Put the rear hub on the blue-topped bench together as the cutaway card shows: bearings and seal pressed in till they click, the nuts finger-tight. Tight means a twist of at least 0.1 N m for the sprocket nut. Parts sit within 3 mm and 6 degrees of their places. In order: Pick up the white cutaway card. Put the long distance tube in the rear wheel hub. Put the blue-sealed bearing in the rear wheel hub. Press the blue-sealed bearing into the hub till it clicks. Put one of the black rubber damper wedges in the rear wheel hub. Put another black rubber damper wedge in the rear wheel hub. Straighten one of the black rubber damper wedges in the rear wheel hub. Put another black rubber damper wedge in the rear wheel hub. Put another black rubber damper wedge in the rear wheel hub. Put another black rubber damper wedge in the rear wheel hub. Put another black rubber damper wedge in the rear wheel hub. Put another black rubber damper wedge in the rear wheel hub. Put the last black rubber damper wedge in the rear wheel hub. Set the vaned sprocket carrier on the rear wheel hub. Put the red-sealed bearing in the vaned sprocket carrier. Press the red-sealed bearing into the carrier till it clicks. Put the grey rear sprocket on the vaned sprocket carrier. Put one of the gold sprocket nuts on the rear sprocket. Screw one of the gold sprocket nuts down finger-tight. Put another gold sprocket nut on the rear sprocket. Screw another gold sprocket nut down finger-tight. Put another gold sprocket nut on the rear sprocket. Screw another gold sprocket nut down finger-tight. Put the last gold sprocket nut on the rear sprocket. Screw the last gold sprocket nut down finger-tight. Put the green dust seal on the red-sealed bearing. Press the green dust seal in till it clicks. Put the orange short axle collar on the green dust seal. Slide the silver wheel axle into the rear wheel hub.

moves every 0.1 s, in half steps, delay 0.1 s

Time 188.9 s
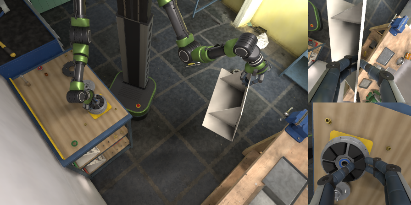C563 R422805395498600499452498412023t500480645i512520646m488520646e416716460 L633699382521597491590477462000t500506645i512492646m488492646e567712438

R499498504t500496500i500504500m500504500
Rt500492500i500507500m500507500
hold
hold
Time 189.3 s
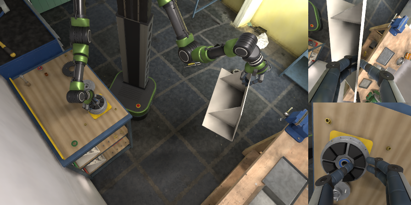C563 R422806395498600499452498412032t500475645i512524646m488524646e416716460 L633699382521597491590477462000t500506645i512492646m488492646e567712438

hold
hold
Li500520489m500520490
hold
hold
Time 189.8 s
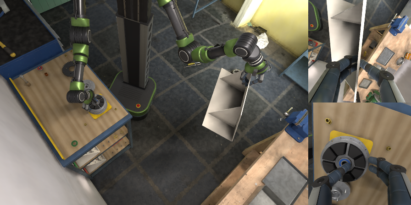C563 R422806395498600499452498412041t500470645i512528646m488528646e416716460 L633699382521597491590477462000t500506645i512492646m488492646e567712438

R497482505498504501500t500491500i500509500m500509500
R496468509496510501500
R490468524487520499500t500493500
R485478542479530500500
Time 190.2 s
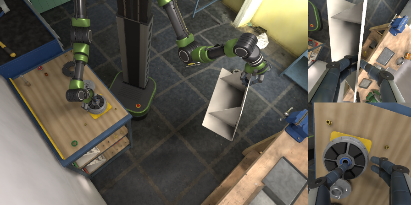C563 R422802395498600497448497414055t500463645i512535646m488535647e416718463 L633699382521597491590477462000t500506645i512492646m488492646e567712438

R471488573481546499500
R459492599489558497500
R451496615500566494500
R447500621508570492500
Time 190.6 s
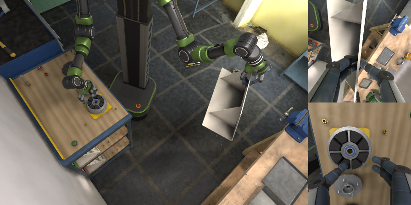C563 R417800407497599488427490433058t500462645i512537646m488537646e414732485 L633699383521597491590477462000t500506645i512492646m488492646e567712438

R445500623514570492500
R444504626516568491500
R451516614513562494500
R460532594509554495500
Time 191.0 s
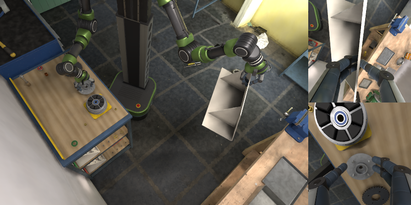C563 R406801431499600498404498473058t500462645i512537646m488537646e413740511 L633699382521597491590477462000t500506645i512492646m488492646e567712438

R476542563504540499500
R486542533502526499500
R495530512
hold
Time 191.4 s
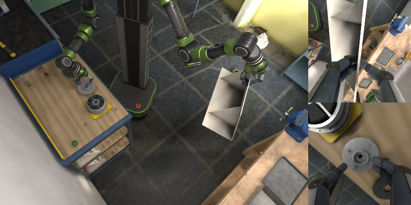C563 R403808439500600500400500492058t500462645i512537646m488537646e415741518 L633699383521597491590477462000t500506645i512492646m488492646e567712438

R499504502500502500500
hold
hold
hold
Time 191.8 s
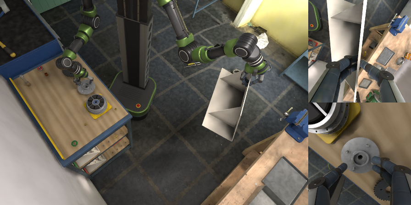C563 R403808439500600501400500493058t500462645i512537646m488537646e415741518 L633699382521597491590477462000t500506645i512492646m488492646e567712438

hold
hold
R498500501
hold
hold
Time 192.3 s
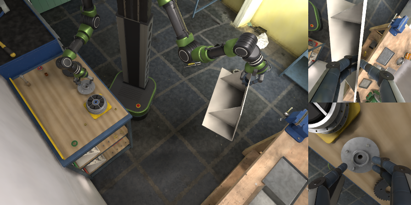C563 R403808439500600500400500493058t500462645i512537646m488537646e415741518 L633699382521597491590477462000t500506645i512492646m488492646e567712438

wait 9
R499500502
hold
hold
R498512501
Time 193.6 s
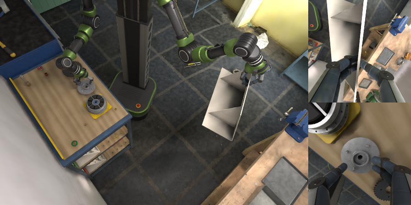C563 R403809439500600500400500493058t500462645i512537646m488537646e415741518 L633699382521597491590477462000t500506645i512492646m488492646e567712438

R496524501
R496534501
R496534501
R498532501498498499500
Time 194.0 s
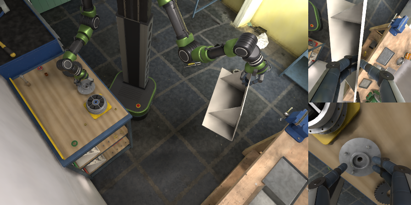C563 R403814439500600501400500493058t500462645i512537646m488537646e414741517 L633699382521597491590477462000t500506645i512492646m488492646e567712438

R499528502
R499518502
R499508504500500500500
hold
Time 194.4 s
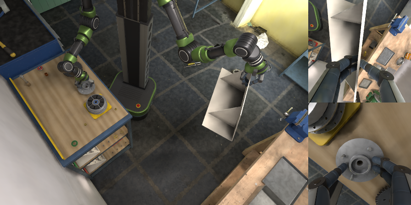C563 R403817438500600500400500492058t500462645i512537646m488537646e414741516 L633699382521597491590477462000t500506645i512492646m488492646e567712438

hold
Rt500504500i500496500m500496500
R499500502t500505500i500495500m500495500
Rt500505500
Rt500505500i500495500m500495500
Rt500505500i500496500m500495500
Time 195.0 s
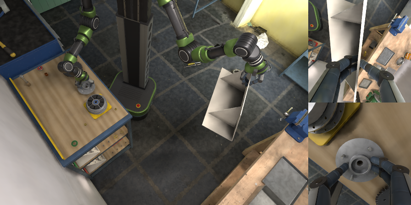C563 R403818438500600500400500492048t500467645i512532646m488532646e414741516 L633699382521597491590477462000t500506645i512492646m488492646e567712438

Rt500499500i500496500m500495500
Rt500505499m500497500
Rt500515496i500490498m500489498
Rt500525492i500483496m500482496
Rt500526491i500481495m500480495
Rt500526491i500480494m500479494
Ri500479494
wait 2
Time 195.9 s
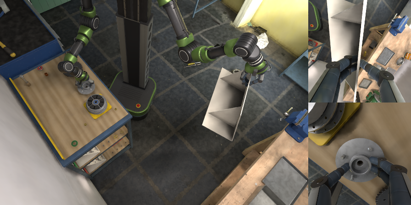C563 R403818439500600500400500492043t500470644i512530646m488531646e414741516 L633699382521597491590477462000t500506645i512492646m488492646e567712438

R499482502
R498462501
R501432498500506500500
R506410492500512500500
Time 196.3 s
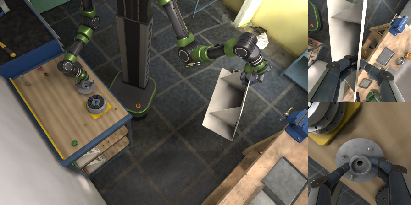C563 R403815438500600500400500492043t500470644i512530646m488531646e414741517 L633699382521597491590477462000t500506645i512492646m488492646e567712438

R518394474500518500500
R533394453500520500500
R550414426500522500500
R563442405500524500500
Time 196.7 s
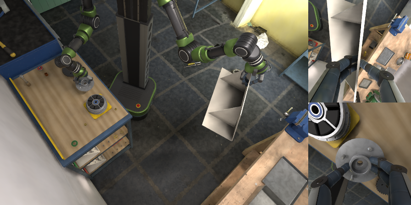C563 R406799434500600500400500501043t500470644i512530646m488531646e414741517 L633699383521597491590477462000t500506645i512492646m488492646e567712438

R572470395500526500500
R573486392499526498500
R570494401499522498500
R559496415498518499500 Lm500521489
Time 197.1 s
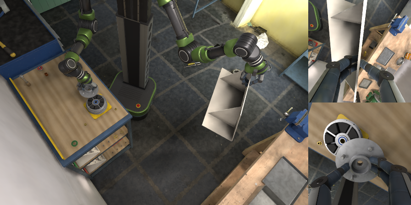C563 R418792416499600501401499517043t500470644i512530646m488531646e414739504 L633699382521597491590477462000t500506645i512492646m488492646e567712438

R541506441498512501500
R524516466498508501500
R509516487
hold
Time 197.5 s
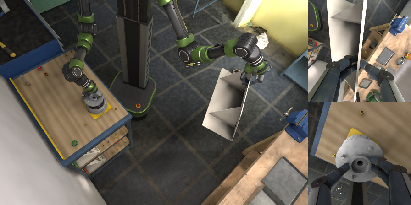C563 R427793403499600501403499525043t500470644i512530646m488531646e415736494 L633699382521597491590477462000t500506645i512492646m488492646e567712438

hold
hold
hold
hold
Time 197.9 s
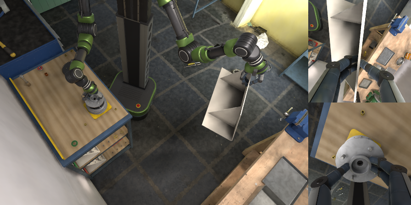C563 R427794403499600501403499526043t500470644i512530646m488531646e415736494 L633699382521597491590477462000t500506645i512492646m488492646e567712438

hold
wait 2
R497498505
R497504505
R499508504
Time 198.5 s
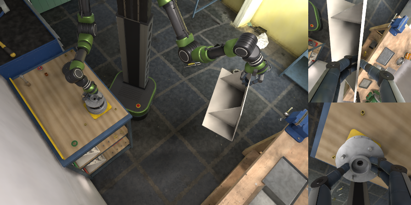C563 R427794403499600501403499526043t500470644i512530646m488531646e415736494 L633699382521597491590477462000t500506645i512492646m488492646e567712438

R499510502
R499510502
R499508502
R499508502
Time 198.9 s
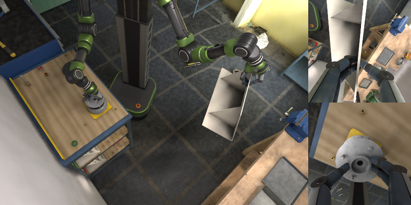C563 R427797403499600501403499526043t500470644i512530646m488531646e415736494 L633699382521597491590477462000t500506645i512492646m488492646e567712438

R499506502498500501500
R499506502
R499504504
R499504504
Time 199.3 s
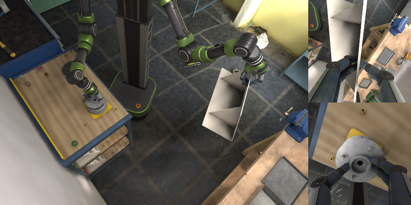C563 R427799403499600500403499526043t500470644i512530646m488531646e415736494 L633699382521597491590477462000t500506645i512492646m488492646e567712438

hold
R499504502
R499506502
R499508502t500524493
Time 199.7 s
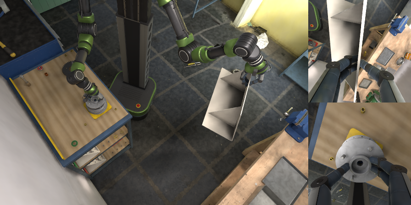C563 R427800403499600500403499526043t500470644i512530646m488531646e415736494 L633699382521597491590477462000t500506645i512492646m488492646e567712438

R499508502
R499508502
R499508502
R499506502
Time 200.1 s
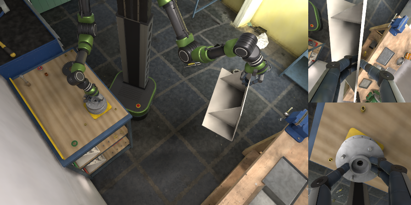C563 R427802403499600500403499526043t500470645i512530646m488530646e415736494 L633699382521597491590477462000t500506645i512492646m488492646e567712438

hold
R499500502
hold
hold
R499496502
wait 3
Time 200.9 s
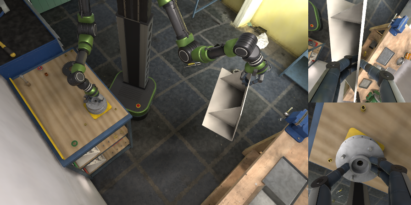C563 R427802403499600500403499526043t500470645i512530646m488531646e415736493 L633699382521597491590477462000t500506645i512492646m488492646e567712438

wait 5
R499498502t500513497i500489497m500489497
Rt500499500i500499500m500499500
Rt500499500i500501500m500501500
Rt500497500i500503500m500503500
Rt500497500i500504500m500504500
hold
Rt500498500
Rt500498500
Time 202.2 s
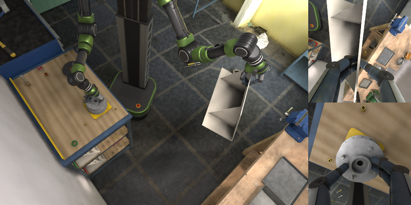C563 R427802403499600500403499526054t500464645i512535646m488535647e415736493 L633699382521597491590477462000t500506645i512492646m488492646e567712438

hold
Rt500499501
Rt500499501
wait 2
R495482505
R488464510
R458456528500502500500
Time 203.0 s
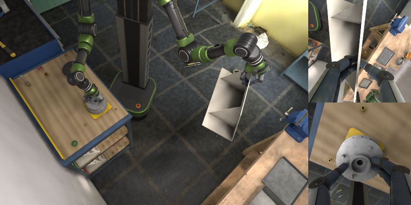C563 R426800403499600500403499526055t500463646i512535646m488536647e415736494 L633699382521597491590477462000t500506645i512492646m488492646e567712438

R427464550
R395478569500504500500
R377490580
R368496585
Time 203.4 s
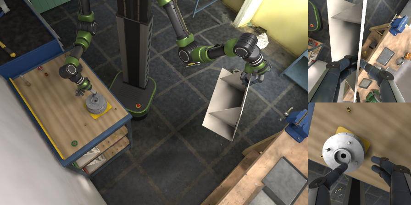C563 R414795411499600500404499528055t500463646i512535646m488536647e413738500 L633699382521597491590477462000t500506645i512492646m488492646e567712438

R367500587502502499500
R366500585502504499500
R366500585
R364500586501504502500
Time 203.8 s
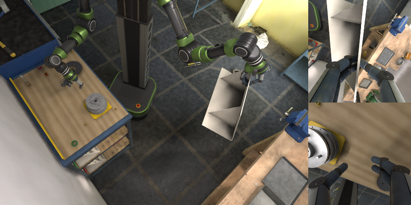C563 R390795426500600500404500529055t500463646i512535646m488536647e410740509 L633699383521597491590477462000t500506645i512492646m488492646e567712438

R365500588
R365502588501504502500
R365500588499506502500
R365500588496510507500
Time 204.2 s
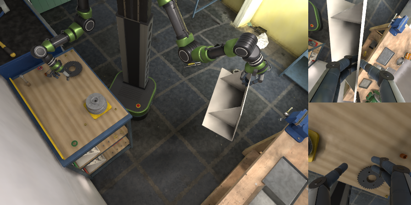C563 R367795441500600499405500531055t500463646i512535646m488536647e407740513 L633699382521597491590477462000t500506645i512492646m488492646e567712438

R365500588493514512500
R367500587492514515500
R366500585492514517500
R365502588494512516500
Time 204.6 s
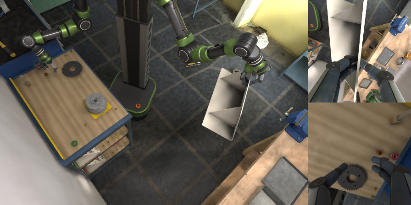C563 R343795456494600494408496539055t500463646i512535646m488536647e403739514 L633699382521597491590477462000t500506645i512492646m488492646e567712438

R366506585498510515500
R369524582504502505500
R379548573509496495500
R407572555512490484500
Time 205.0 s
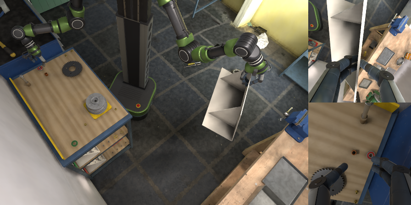C563 R318799472489599495410492542055t500463646i512535646m488536647e388736514 L634699383521597491590477462000t500506645i512492646m488492646e567712438

R439584536512488478500 L497496503
R470580519509488481500
R488566510
R499542504501498498500
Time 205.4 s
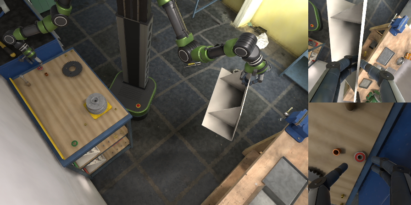C563 R310813477500600500407500536055t500463646i512535646m488536647e370727509 L633698382521597491590477462000t500506645i512492646m488492646e567712438

R503520503
hold
hold
hold
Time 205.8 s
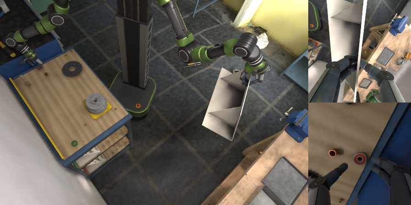C563 R310816477500600500407500536055t500463646i512535646m488536647e369726509 L633699383521597491590477462000t500506645i512492646m488492646e567712438

hold
hold
hold
hold
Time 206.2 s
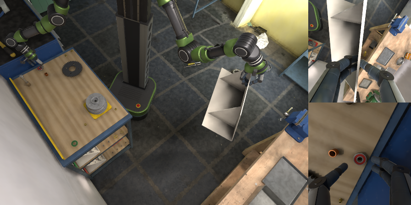C563 R310816477500600500407500536055t500463646i512535646m488536647e369726509 L633699382521597491590477462000t500506645i512492646m488492646e567712438

hold
hold
R499500502
hold
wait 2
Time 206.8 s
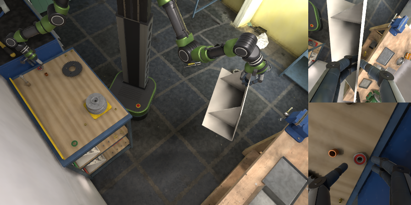C563 R310816477500600500407500536055t500463646i512535646m488536647e369726509 L633699382521597491590477462000t500506645i512492646m488492646e567712438

hold
R501510502t500503500i500499500m500498500 Lt500479488m500522488
R500522500t500511498i500492499m500492499
R500532500t500503499i500498500m500498500
R498534501t500511498i500490499m500491499
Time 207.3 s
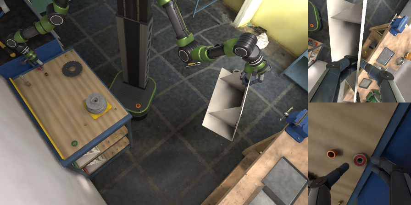C563 R310819477500600500407500536044t500470645i512531646m488531646e367725508 L633699383521597491590477462000t500506645i512492646m488492646e567712438

R499532502t500498501i500500501m500500501
R499528502
Rt500495501
R501508502i500502500
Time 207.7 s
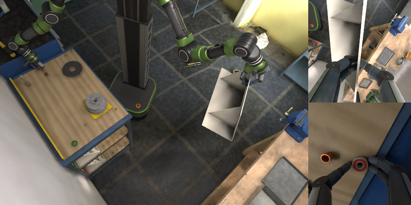C563 R310824477500600500407500536044t500469645i512530647m488530647e362721506 L633699382521597491590477462000t500506645i512492646m488492646e567712438

R501502504
hold
hold
hold
hold
